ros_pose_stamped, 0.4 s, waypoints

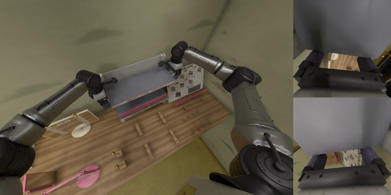R 539 -478 342, 2 6 -100, 99 -14 1, 94. L 606 -10 341, 0 -6 -100, -99 14 -1, 94. Head -35 58. Camera 216 -39 839, 43 -30 -85, -57 -82 0
right_pose: {position: {x: 0.5390, y: -0.4784, z: 0.3424}, orientation: {x: -0.754, y: -0.656, z: -0.025, w: 0.015}}
right_gripper: {position: 0.0940}
left_pose: {position: {x: 0.6055, y: -0.0098, z: 0.3412}, orientation: {x: 0.656, y: -0.754, z: 0.022, w: 0.019}}
left_gripper: {position: 0.0940}
head: {pan: -0.610, tilt: 1.012}

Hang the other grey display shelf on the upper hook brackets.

right_pose: {position: {x: 0.5409, y: -0.4741, z: 0.3399}, orientation: {x: -0.753, y: -0.657, z: -0.030, w: 0.018}}
left_pose: {position: {x: 0.6045, y: -0.0146, z: 0.3383}, orientation: {x: 0.658, y: -0.752, z: 0.025, w: 0.020}}
head: {pan: -0.607, tilt: 1.012}
